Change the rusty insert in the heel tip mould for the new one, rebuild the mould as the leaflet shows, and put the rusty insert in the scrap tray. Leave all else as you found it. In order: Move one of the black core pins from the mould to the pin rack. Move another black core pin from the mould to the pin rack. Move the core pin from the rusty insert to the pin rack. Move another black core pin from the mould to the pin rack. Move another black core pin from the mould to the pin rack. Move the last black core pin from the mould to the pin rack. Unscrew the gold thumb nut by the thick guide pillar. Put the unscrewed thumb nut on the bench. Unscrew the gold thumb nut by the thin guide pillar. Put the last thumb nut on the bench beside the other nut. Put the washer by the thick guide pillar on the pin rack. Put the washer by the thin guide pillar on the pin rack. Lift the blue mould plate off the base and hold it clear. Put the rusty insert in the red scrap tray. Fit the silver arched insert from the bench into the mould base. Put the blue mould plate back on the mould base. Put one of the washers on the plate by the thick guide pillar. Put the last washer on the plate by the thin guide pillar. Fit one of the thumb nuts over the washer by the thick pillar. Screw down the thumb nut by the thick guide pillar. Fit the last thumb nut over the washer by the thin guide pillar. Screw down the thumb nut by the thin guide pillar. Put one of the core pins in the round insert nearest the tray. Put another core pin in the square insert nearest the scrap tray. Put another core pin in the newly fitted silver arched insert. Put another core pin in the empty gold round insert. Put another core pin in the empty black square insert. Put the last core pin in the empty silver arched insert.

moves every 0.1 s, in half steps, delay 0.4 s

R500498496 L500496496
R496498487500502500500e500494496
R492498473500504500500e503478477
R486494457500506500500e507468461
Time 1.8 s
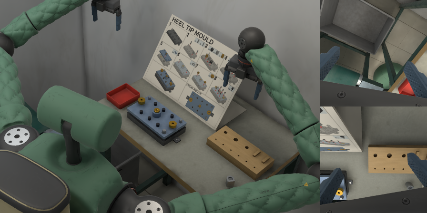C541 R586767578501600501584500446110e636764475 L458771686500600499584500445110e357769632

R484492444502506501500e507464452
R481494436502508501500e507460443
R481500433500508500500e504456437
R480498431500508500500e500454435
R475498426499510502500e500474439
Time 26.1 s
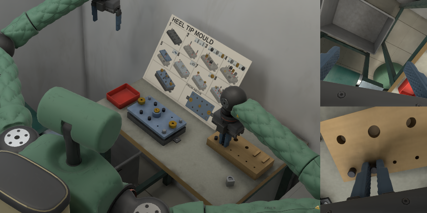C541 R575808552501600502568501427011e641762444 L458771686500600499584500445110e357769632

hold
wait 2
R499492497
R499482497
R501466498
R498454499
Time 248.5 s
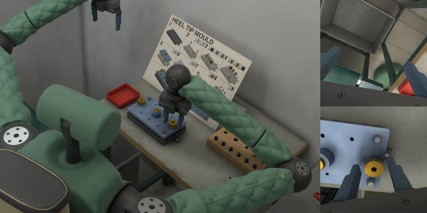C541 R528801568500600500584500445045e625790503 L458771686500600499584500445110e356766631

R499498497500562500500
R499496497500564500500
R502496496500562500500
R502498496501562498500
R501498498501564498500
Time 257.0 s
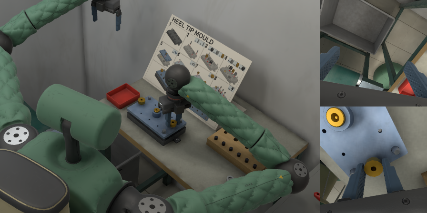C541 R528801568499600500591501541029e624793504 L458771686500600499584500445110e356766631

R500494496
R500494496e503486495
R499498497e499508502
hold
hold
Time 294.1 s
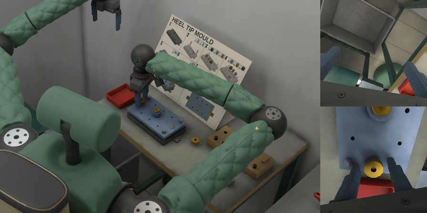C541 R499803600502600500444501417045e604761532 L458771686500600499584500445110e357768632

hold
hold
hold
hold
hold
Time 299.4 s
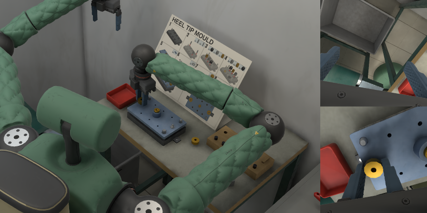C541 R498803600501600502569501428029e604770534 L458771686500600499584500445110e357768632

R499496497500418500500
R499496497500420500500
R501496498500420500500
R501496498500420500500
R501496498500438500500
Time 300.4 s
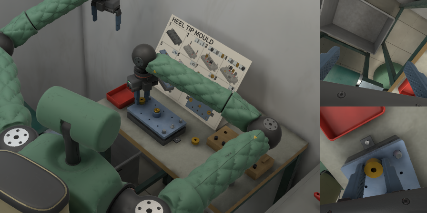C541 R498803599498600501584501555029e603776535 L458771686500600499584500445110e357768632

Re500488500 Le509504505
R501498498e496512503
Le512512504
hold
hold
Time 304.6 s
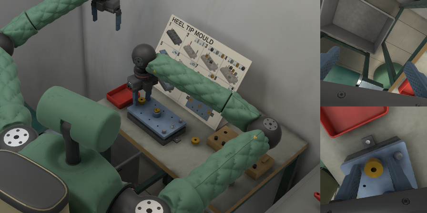C541 R498803599499600501585501553045e603775535 L458771686500600499584500445110e357768632

R502496496500562500500
R501496498500564500500
R501498498500564500500
R499498497500564500500
R500496496500562500500
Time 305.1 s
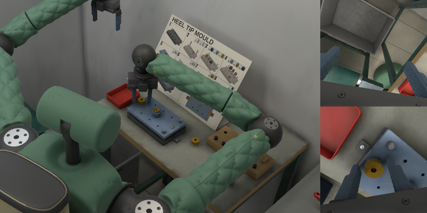C541 R498803599499600502600501501045e603774534 L458771686500600499584500445110e357768632

R502496496500562500500
R501496498502562501500
R499498497502564501500
R499498497500564500500
R501498498500562500500
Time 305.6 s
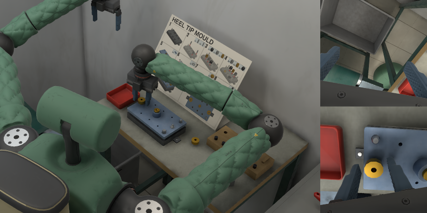C541 R498803599500600502584501445045e603771534 L458771686500600499584500445110e357768632

R501496498500564500500
R502496496500564500500
R502496496500562500500
R500496496502562501500
R499496497502562501500
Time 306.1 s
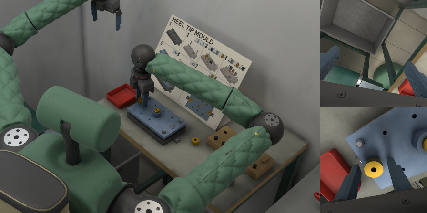C541 R498803600501600501540501408045e603769534 L458771686500600499584500445110e357768632

R499498497500562500500
R501498498500562500500
R501498498500562500500
R502498496500562500500
R500496496500562500500
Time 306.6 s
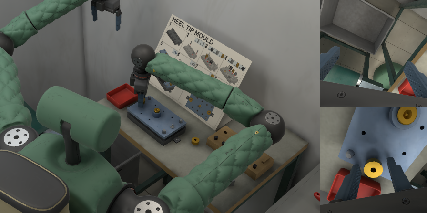C541 R499802600502600501477501403045e604767533 L458771686500600499584500445110e357768632

R500496496502564501500
R499496497502548501500
R501498498500524500500
hold
hold
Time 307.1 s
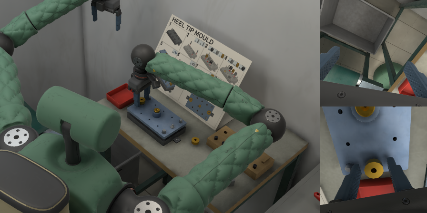C541 R499803599502600499427501431045e604764533 L458771686500600499584500445110e357768632

R499496497
hold
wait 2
R501498498500500500492
hold
R499498497500500500492
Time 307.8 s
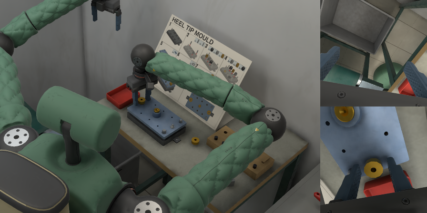C541 R499802599502600499417501444045e604764533 L458771686500600499584500445110e357768632

hold
R502496496502500501492
R502496496
R502496496500500500500
hold
R499496497500500500492
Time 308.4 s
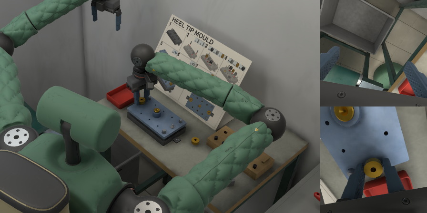C541 R499803600502600499417501444029e604764533 L458771686500600499584500445110e357768632

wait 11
R501496498
hold
hold
hold
hold
hold
hold
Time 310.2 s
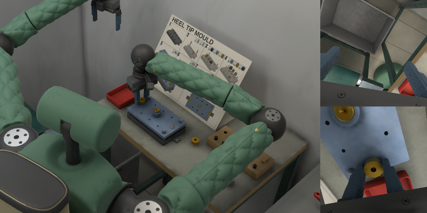C541 R499803600501600499417501444029e604764533 L458771686500600499584500445110e357768632

hold
R502496496
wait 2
R500496496500482500500
R499496497500450500500
R499496497500426500500
R500496496500420500500
R500496496500420500500
R500496496500420500500
R501496498500420500500
R501496498500420500500
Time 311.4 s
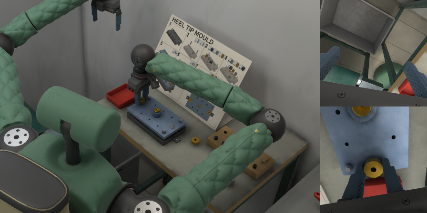C541 R499803600502600500439501421029e604766533 L458771686500600499584500445110e357768632

R501496498500420500500
R501496498500418500500
R501496498500418500500
R501496498500420500500
R499496497500418500500
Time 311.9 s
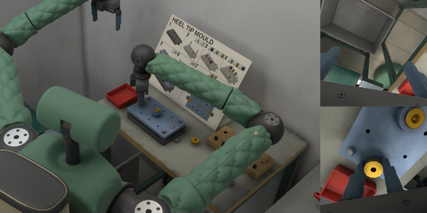C541 R498803600501600501515501401029e603770534 L458771686500600499584500445110e357768632

R499496497500418500500
R499496497500418500500
R502496496500420500500
R502496496500420500500
R502496496500418500500
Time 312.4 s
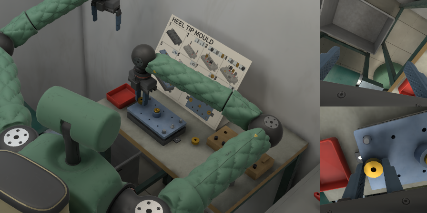C541 R498803599500600502579501438029e603773534 L458771686500600499584500445110e357768632

R499496497500420500500
R499496497500420500500
R499496497500420500500
R499496497500436500500
R499496497500470500500
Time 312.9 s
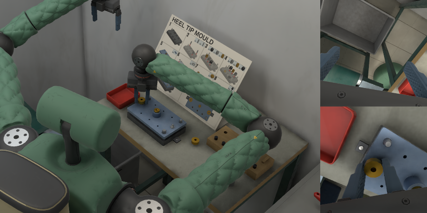C541 R498803599499600501600501501029e603776535 L458771686500600499584500445110e357768632

hold
hold
hold
Re499498502
R501496498e500490500
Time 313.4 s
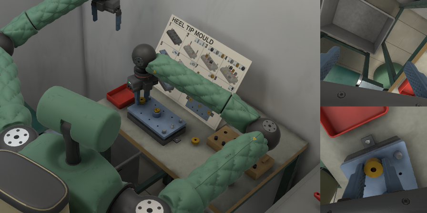C541 R498802599499600501583501556029e602778535 L458771686500600499584500445110e357768632

Re501486498
Re498508504 Le512504504
hold
hold
hold
hold
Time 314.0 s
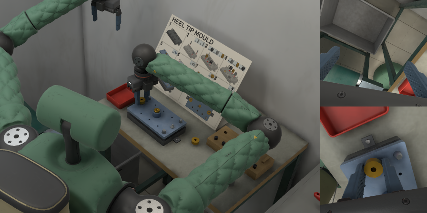C541 R498803599499600501583501556029e603776535 L458771685500600499584500445110e357769632

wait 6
R501498498
hold
hold
hold
R500498496
hold
hold
R500496496500500500516
hold
hold
hold
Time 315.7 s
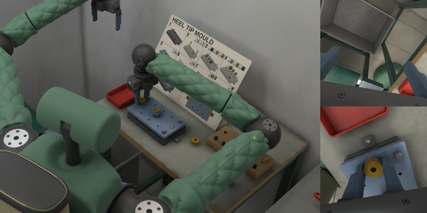C541 R498802599499600500583501556029e603776535 L458771686500600499584500445110e357768632

R501498498
hold
hold
hold
hold
hold
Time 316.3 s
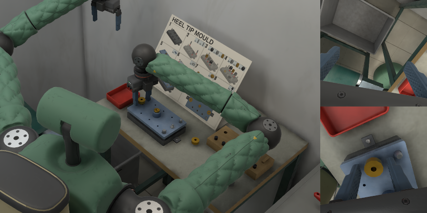C541 R498803599499600500583501556045e603776535 L458771686500600499584500445110e357768632

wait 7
Re499498502
R499496497e500490500 Le509504505
Re501486498
R501498498e501490498 Le513512505
Re500486500
Le507496504
Re500496500
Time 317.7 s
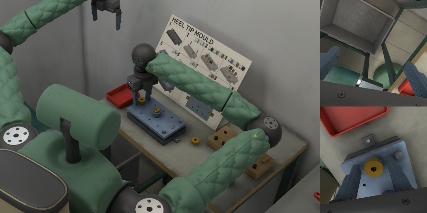C541 R498802599499600500583501556045e603774535 L458770686500600499584500445110e356767632

hold
hold
hold
R500496496500504500500
R500496496500526500500
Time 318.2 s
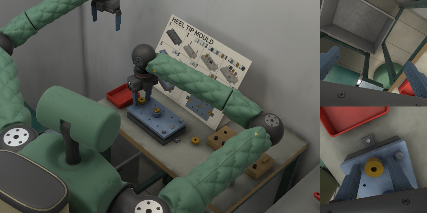C541 R498802599499600500583501556045e604770534 L458771686500600499584500445110e357768632

R499496497500550500500
R501496498500560500500
R501496498502562501500
R501496498502562501500
R499498497500562500500
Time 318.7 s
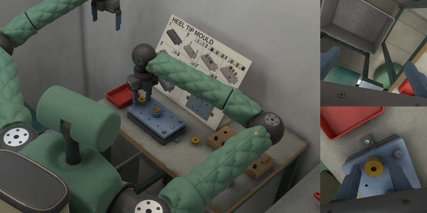C541 R498802599499600500592501539045e604769534 L458771686500600499584500445110e357768632

R499498497500562500500
R501498498500562500500
R501496498500562500500
R499496497500562500500
R499496497500562500500
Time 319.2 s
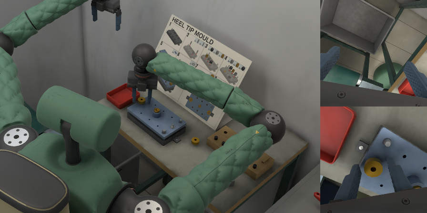C541 R498802599499600501598501482045e604767533 L458771686500600499584500445110e357768632

R501498498502562501500
R501498498502562501500
R500496496500564500500
R499496497500562500500
R501498498500562500500
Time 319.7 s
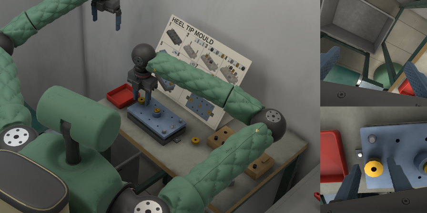C541 R498802600500600501573501431045e604764533 L458771686500600499584500445110e357768632

R501498498500562500500
R501496498500562500500
R500496496502562501500
R500496496502564501500
R502496496500562500500
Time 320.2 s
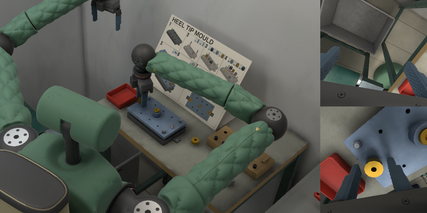C541 R499802600501600501522501403045e604762532 L458771686500600499584500445110e357768632

R501498498500562500500
R499498497500562500500
R499498497500562500500
R501496498500562500500
R501496498500562500500
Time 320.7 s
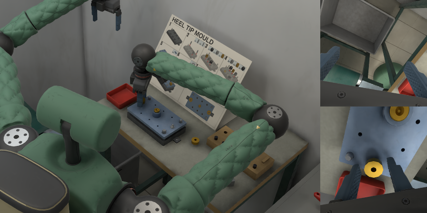C541 R499802600502600501465501406045e604759531 L458771686500600499584500445110e357768632

R501496498502558501500
R502498496502536501500
R500498496500514500500
hold
hold
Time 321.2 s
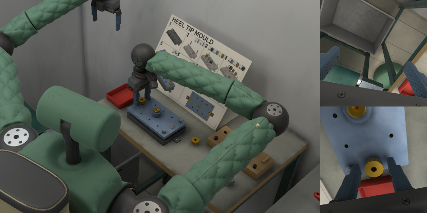C541 R499802600501600500420501440045e604756531 L458771686500600499584500445110e357768632

hold
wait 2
R501496498500498500492
hold
R501498498500500500492
hold
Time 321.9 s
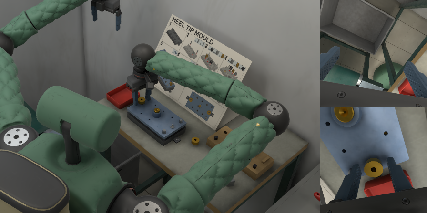C541 R499802599501600500417501445045e604755531 L458771686500600499584500445110e357768632

R502498496502500501492
hold
hold
R501498498
hold
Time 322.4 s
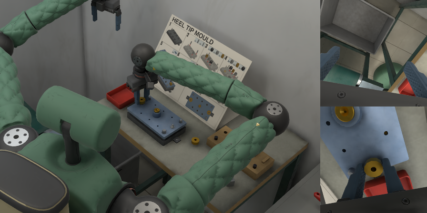C541 R499802599501600500417501444029e604756531 L458771686500600499584500445110e357768632

hold
hold
hold
R499496497
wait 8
R501496498
hold
hold
hold
hold
hold
hold
hold
R502496496500482500500
R502496496500452500500
R502496496501428498500
R499496497501418498500
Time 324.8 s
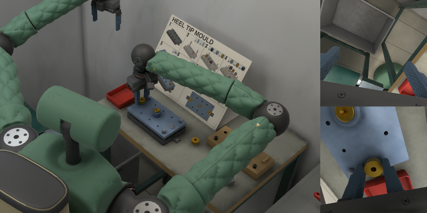C541 R499802599501600500417501444029e604756531 L458771686500600499584500445110e357768632

R499496497501418498500
R499496497500418500500
R499496497500418500500
R502496496500420500500
R502496496500420500500
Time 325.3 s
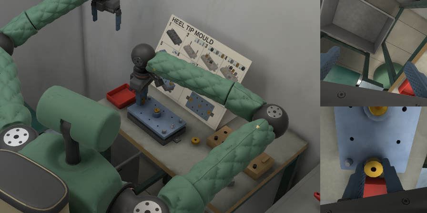C541 R499802600501600501457501410029e604759532 L458771686500600499584500445110e357768632

R502496496500420500500
R499496497500418500500
R499496497500420500500
R499496497500420500500
R501496498500418500500
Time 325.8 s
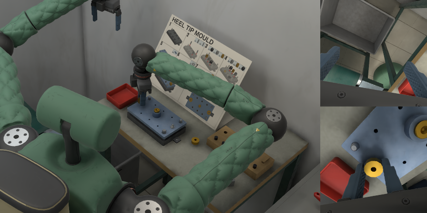C541 R498802600501600501537501407029e604765532 L458771686500600499584500445110e357768632

R502496496500420500500
R502496496500420500500
R502496496500418500500
R501496498500418500500
R501496498500420500500
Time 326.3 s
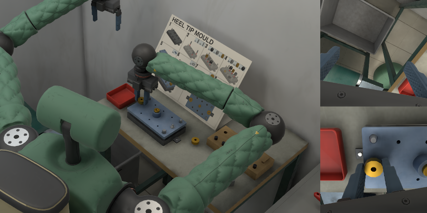C541 R498802599500600501587501450029e604768533 L458771686500600499584500445110e357768632

R501496498500420500500
R500496496500418500500
R500496496500436500500
R500496496500468500500
hold
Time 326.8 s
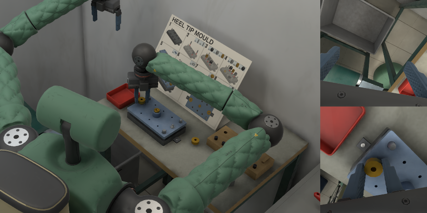C541 R498802599499600501596501529029e603772534 L458771686500600499584500445110e357768632

hold
R500496496500500500500
Re499498502
Le512504504
hold
hold
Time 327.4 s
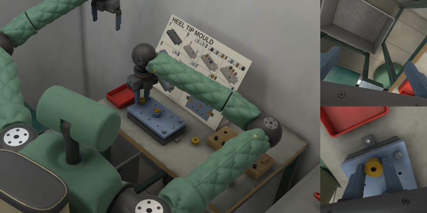C541 R498802599499600500583501556029e603774535 L458771686500600499584500445110e357768632

hold
hold
hold
hold
hold
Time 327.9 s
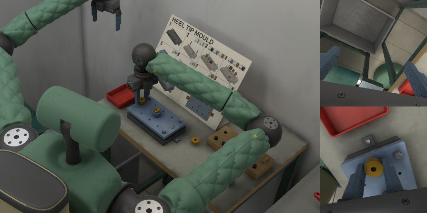C541 R498802599499600501583501556029e603774535 L458771686500600499584500445110e357768632

hold
hold
hold
hold
R499498497
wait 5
R501498498500500500516
hold
hold
hold
R500496496
hold
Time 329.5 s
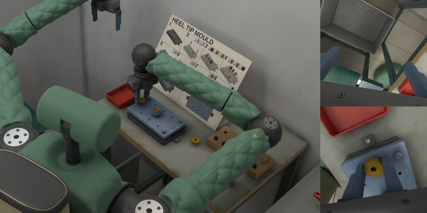C541 R498802599499600500583501556042e603774535 L458771686500600499584500445110e357768632

hold
hold
hold
hold
hold
hold
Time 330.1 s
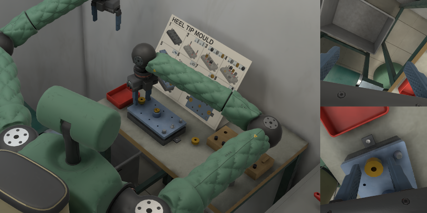C541 R498802599499600500583501556045e603774535 L458771686500600499584500445110e357768632

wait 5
R501498498500510500500
R501498498500534500500
R501496498500554500500
R499496497502562501500
R499496497502562501500
R500498496500562500500
R502498496500562500500
R501496498500564500500
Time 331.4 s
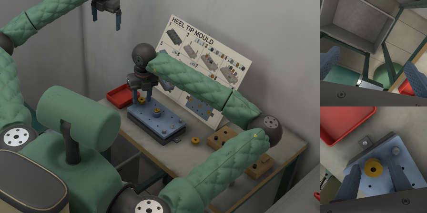C541 R498802599499600501597501525045e603773534 L458771686500600499584500445110e357768632

R501496498500564500500
R499496497500562500500
R499498497500562500500
R501498498502562501500
R501498498502562501500
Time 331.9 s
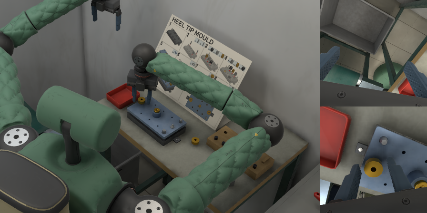C541 R498802599500600501595501467045e603771534 L458771686500600499584500445110e357768632

R502496496500562500500
R500496496500562500500
R499496497500562500500
R501496498500564500500
R501496498500562500500
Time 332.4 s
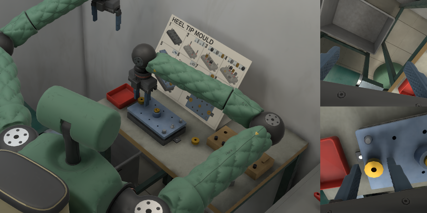C541 R498802600500600502566501425045e604769533 L458771686500600499584500445110e357768632

R501498498502562501500
R499498497502562501500
R500498496500562500500
R500496496500562500500
R501496498500562500500
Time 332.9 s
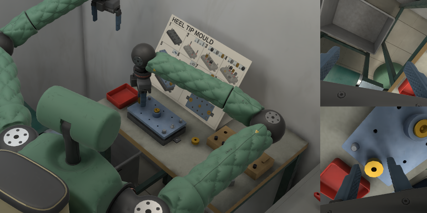C541 R499802600501600501508501400045e604766533 L458771686500600499584500445110e357768632

R501496498500562500500
R501498498502564501500
R502498496502562501500
R500498496500562500500
R499496497500554500500
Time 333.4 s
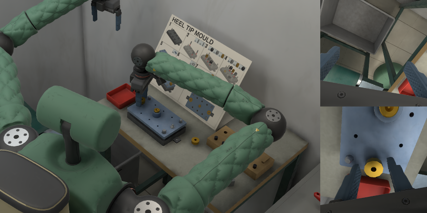C541 R499802600502600500452501412045e604763533 L458771686500600499584500445110e357768632

R499496497500528500500
hold
R501498498500500500500
hold
hold
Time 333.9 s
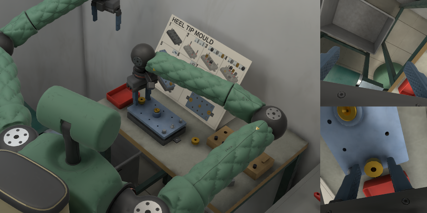C541 R499802599502600500417501444045e604761532 L458771686500600499584500445110e357768632

hold
hold
R502496496500500500492
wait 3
R499498497502500501492
hold
